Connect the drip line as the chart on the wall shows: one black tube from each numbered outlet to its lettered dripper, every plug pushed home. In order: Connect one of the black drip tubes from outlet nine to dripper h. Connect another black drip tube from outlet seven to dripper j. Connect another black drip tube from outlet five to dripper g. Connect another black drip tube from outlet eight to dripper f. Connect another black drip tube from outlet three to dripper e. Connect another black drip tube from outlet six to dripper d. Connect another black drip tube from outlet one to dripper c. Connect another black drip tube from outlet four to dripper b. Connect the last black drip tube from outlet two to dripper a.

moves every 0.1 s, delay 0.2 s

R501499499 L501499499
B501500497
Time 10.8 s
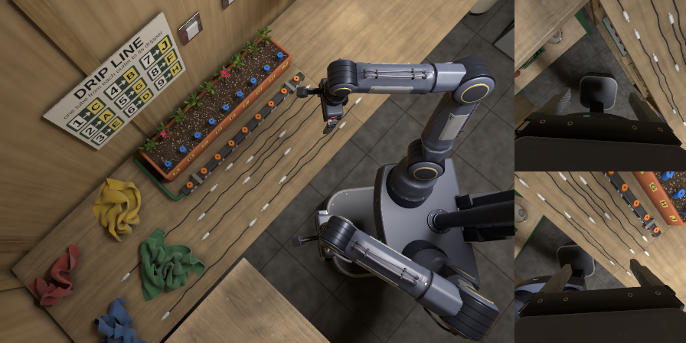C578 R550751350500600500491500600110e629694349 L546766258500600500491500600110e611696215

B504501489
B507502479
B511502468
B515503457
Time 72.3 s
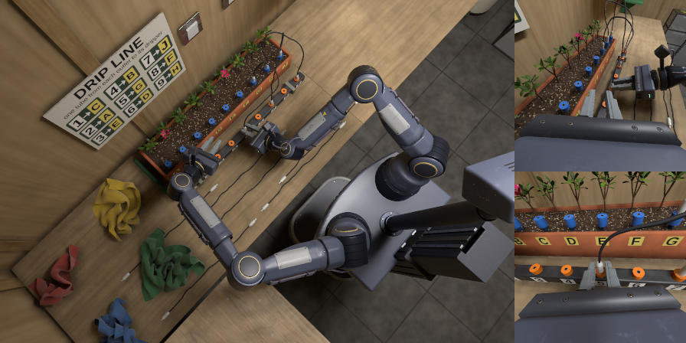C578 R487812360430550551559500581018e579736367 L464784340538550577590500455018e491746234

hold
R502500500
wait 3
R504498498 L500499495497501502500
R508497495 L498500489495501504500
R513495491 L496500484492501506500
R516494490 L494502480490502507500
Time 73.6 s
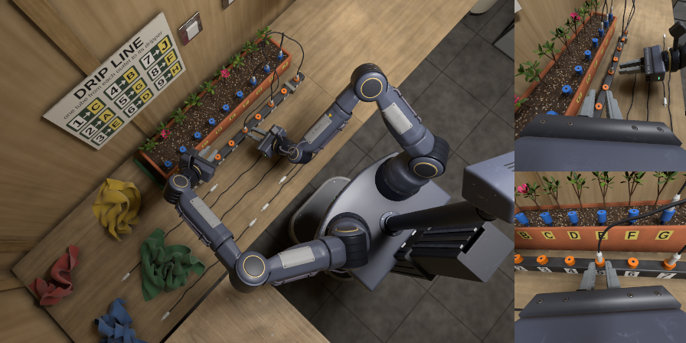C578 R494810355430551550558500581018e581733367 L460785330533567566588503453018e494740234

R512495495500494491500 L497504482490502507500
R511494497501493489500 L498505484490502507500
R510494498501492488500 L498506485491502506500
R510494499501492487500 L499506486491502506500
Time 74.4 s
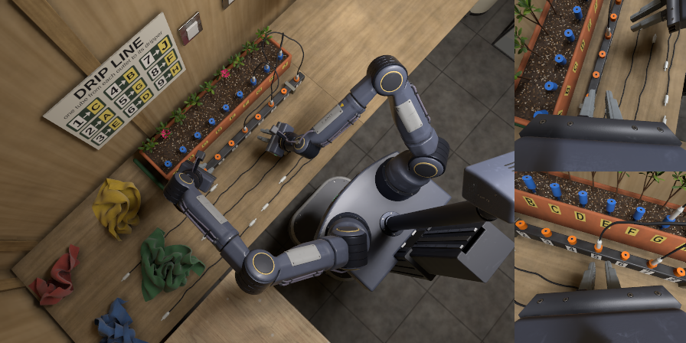C578 R503806352439569539539483590018e590722367 L457789316521588543584506446018e499730235

R508495499501491487500e505499504 L498506486491502506500
R509495499501491486500 L498505486491501506500
R509495499501491486500 L499505487492501506500
R509494498501491486500 L499505486492502506500
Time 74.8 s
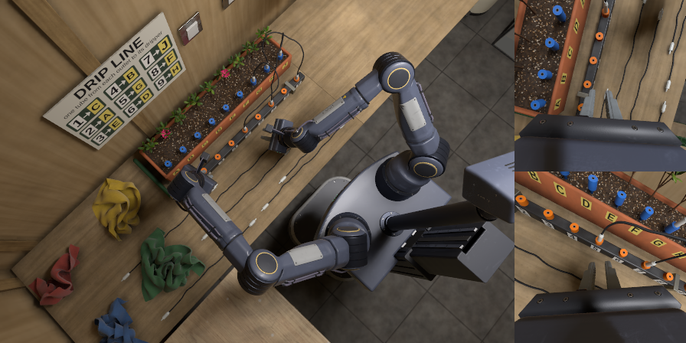C578 R505804352449580533523475594018e594719368 L455792310514594531582506444018e500727235

R509495499502491486500 L498505485491502507500
R509495499502491486500 L499505486491502507500
R510496500501491487500 L499505487491501506500
R510496500501491487500 L498506486491501506500
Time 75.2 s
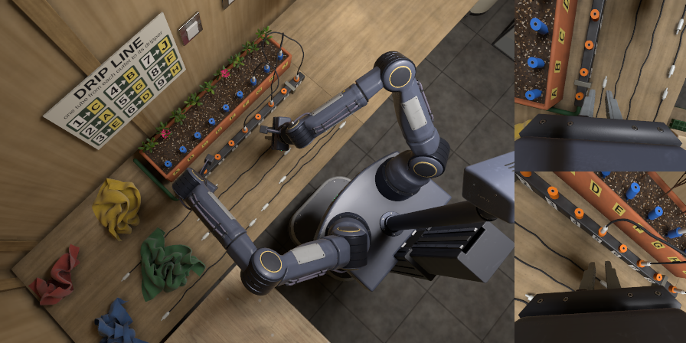C578 R509802351462588529505470595018e595720369 L454795304505598519580507441018e503723235

R509498501501491486500 L498506486491502506500
R509500502501491486500 L498507486492502506500
R509503503501491486500 L497508487492501506500
R509505503502491486500 L497509487492501506500
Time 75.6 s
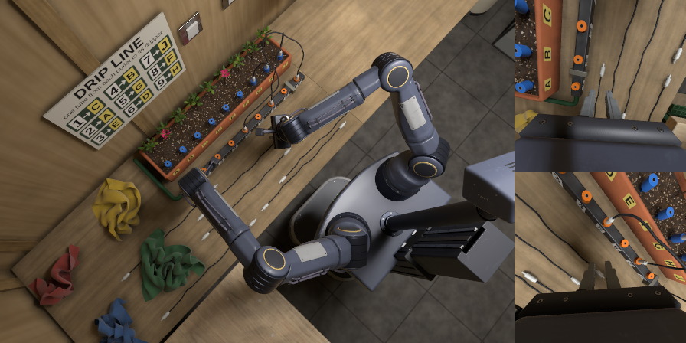C578 R512801352477594526486470595018e593721369 L453798298497600506578506438018e504721236

R508507504502491487500 L498509487491502506500
R508508504501491487500 L497509487492502506500
R508509504501491487500e487514500 L497509487492501506500
R508509503502491486500 L497509487492501506500
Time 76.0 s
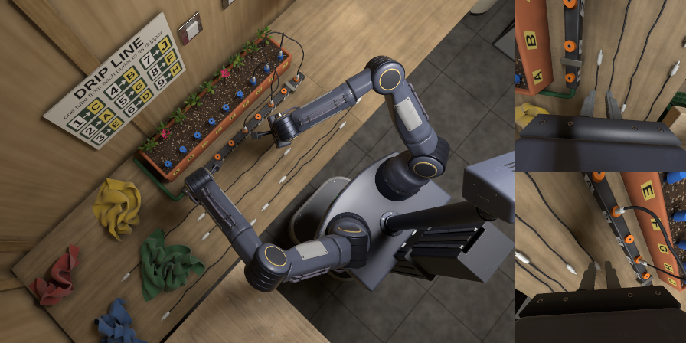C578 R515804353492596526468473591018e589725369 L451802293489599494577505436018e505720238

R508509504502491487500 L498510487491502506500
R508509504501491487500 L497510486491502506500
R509509505501492487500 L498510487492501506500
R509509504501492486500 L497510487492501506500
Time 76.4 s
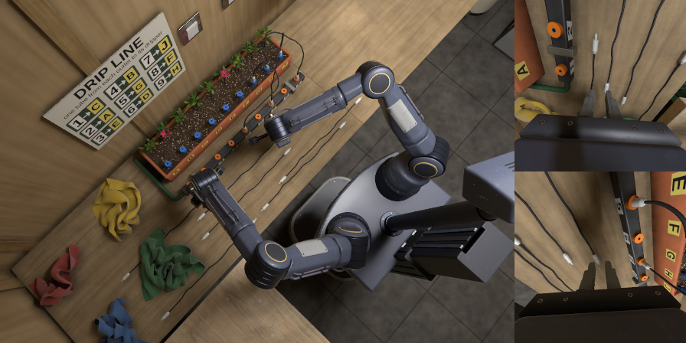C578 R518808354508596528451479585018e584730368 L450807287480597483575503434018e505719240

R509509504502491486500 L497510487492501506500
R508509504502491487500 L497509487492502505500
R508508505501492488500 L498509488492502505500
R508507505501492489500 L498508488493501505500
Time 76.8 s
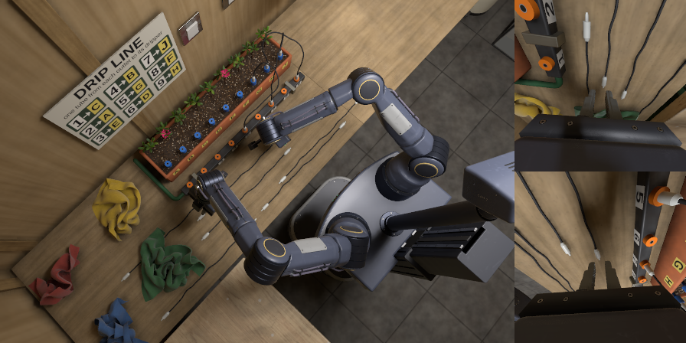C578 R521812356523592531438489578018e579734365 L448811282472592472573502432018e505719242

R507506504501494490500 L498507490494501504500
R504504502501496493500 L499504493496501503500
R503502501
R502500500500499499500 L501499499499500501500
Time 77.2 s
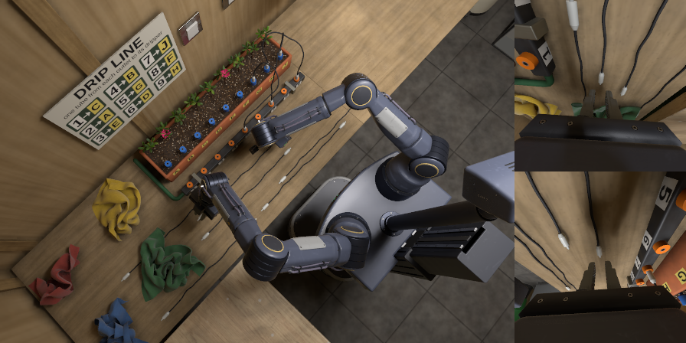C578 R523815358534587535430499571018e575739363 L446815277466587465572500431018e504720244

R502499500
L501499500
hold
hold
R501502500 L502502500e497505498
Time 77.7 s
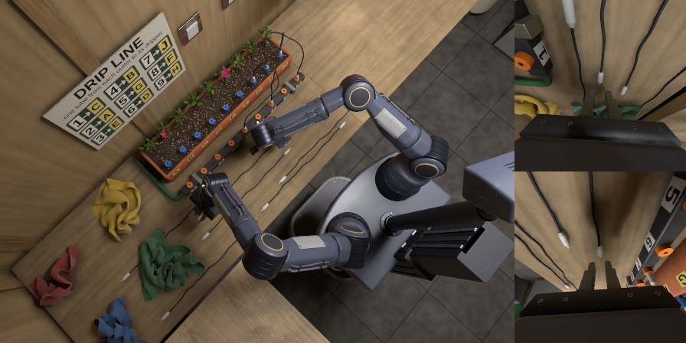C578 R524815358535587536429500570018e574740362 L446815277465586463572500430018e504720245

R501506500 L502506501
R501511501500500501500 L502511502
R501514502500499501500 L502513503
R501515502 L502515502501499500500
R501514501e496511503 L502515502
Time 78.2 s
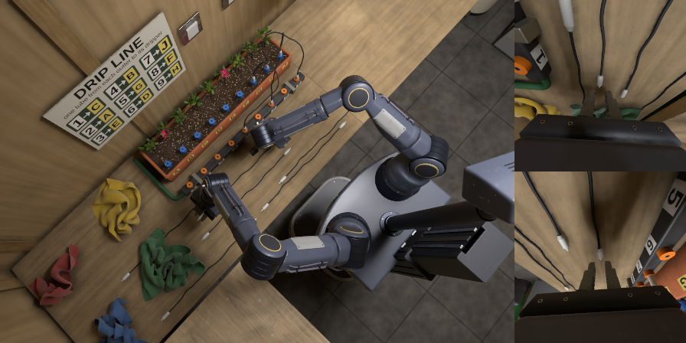C578 R524818358535587536429500570018e573741362 L446818277465586463572500431018e502722245

R501512500 L501512501
R502509500 L501508501
hold
R501501500 L501500500
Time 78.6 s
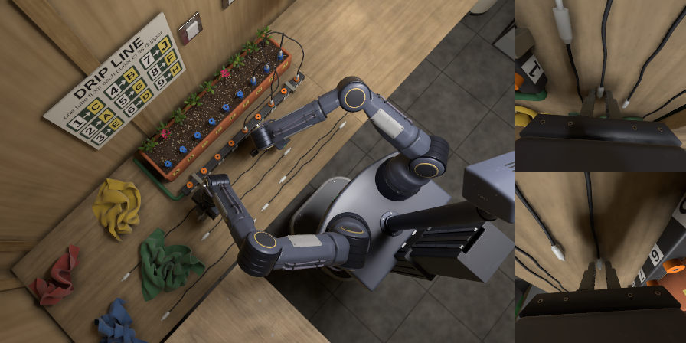C578 R523824359534587536428500569018e572744363 L446824278466587464573500431018e500725246

hold
R501499500500500500482 L501499500500500500481
hold
hold
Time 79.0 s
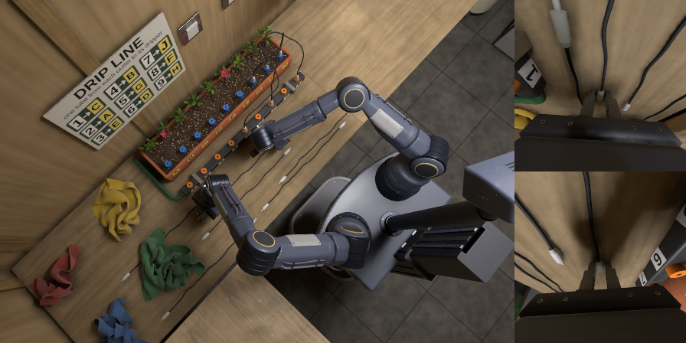C578 R523825359534587536428500569018e572745363 L446826278466587464573500431018e499726247

hold
hold
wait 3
R502493499500501501500 L504492501
R503485498500501503500 L507484503501500499500
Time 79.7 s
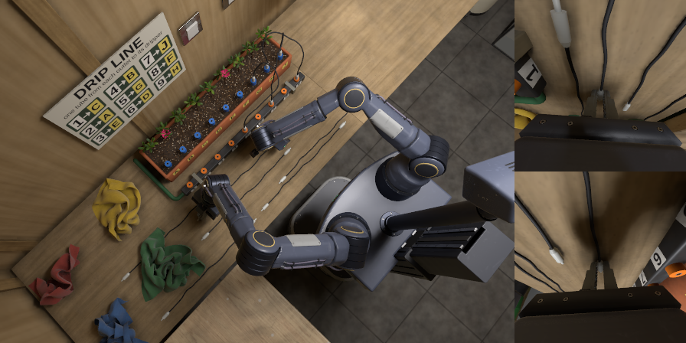C578 R523825359534587536428500569011e572745363 L446826278466587464573500431010e499726247

R505476498499501504500 L511474506503500499500
R506471499499502504500 L513469509504499498500
R507470501498504506500 L514468515506498496500
R507475503498505508500 L513471520508498495500
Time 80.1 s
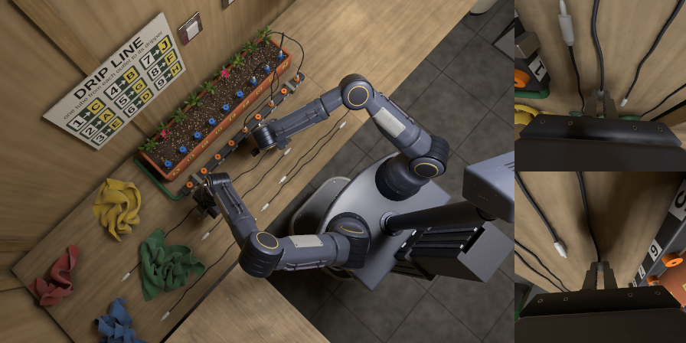C578 R524820358532588535429498570011e574741364 L448820279466588465573501431010e502722245

R507481507497506511500e524485516 L511474525510498494500e505496495
R508485509497507512500 L510477528511497493500
R509486511497507513500 L510478528511497493500
R508486510497507512500 L511478528512497493500
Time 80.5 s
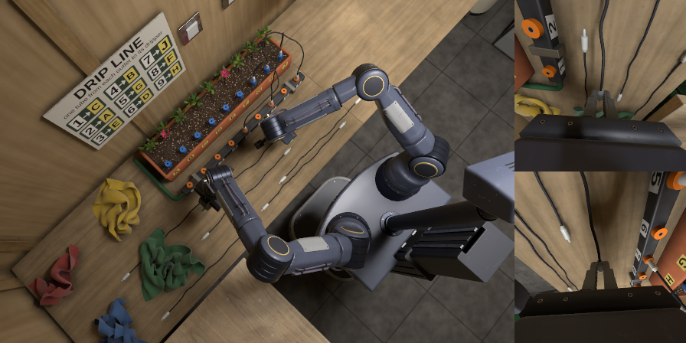C578 R526810359524592531434492575011e583732368 L453808287473593475574503433010e506717243

R508487510496507512500 L511479526512497493500
R508487511496507513500 L511479526512497493500
R508487511497507513500 L512479527512497493500
R508487510497507513500 L513478527512497493500
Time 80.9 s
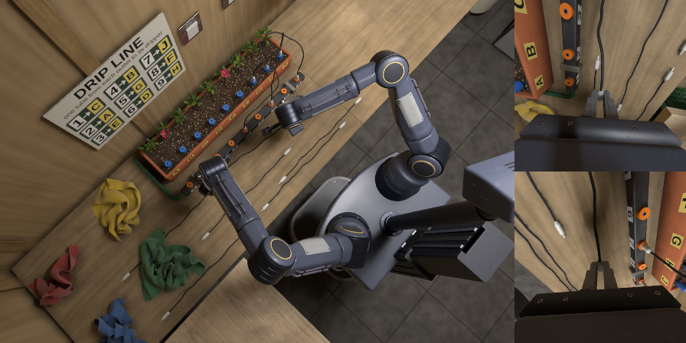C578 R529804364509596525445484582011e595726375 L457799299484598490578506438010e507716242

R508487510496507512500 L512478527512497493500
R508487511496507512500 L512478528512497493500
R507487511497507513500 L511479528512497492500
R507487510497507513500e531492505 L511480527512497493500e494506500
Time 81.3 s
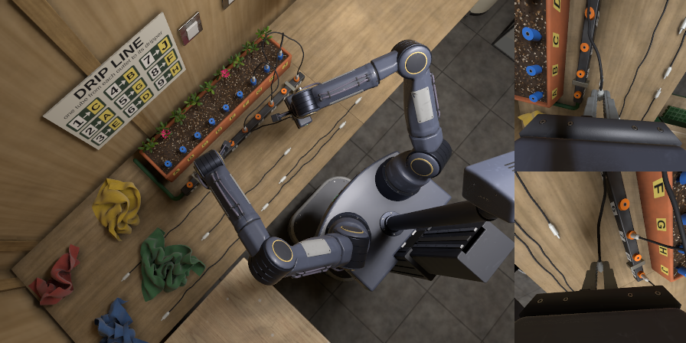C578 R532799368494598520457479588011e608720379 L462790310494600506581508442010e508716242

R508487510497507513500 L511479527512497493500
R508488510497507512500 L510480528512497493500
R507490511497507512500 L510483529512498493500
R505494511497507513500 L509488529512498493500
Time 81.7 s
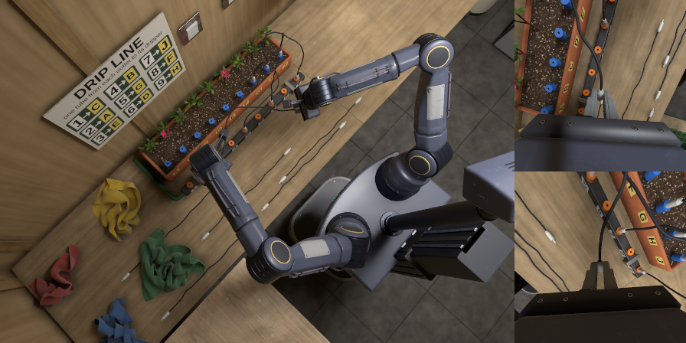C578 R535794373477596517470476593011e622715380 L466782322504597523585509448010e506718242

R505498512497507513500 L508492531512497493500
R505500511497506513500 L508496532512497493500
R504500511497506513500 L507497532512497494500
R504500512497507513500 L508498532512497494500
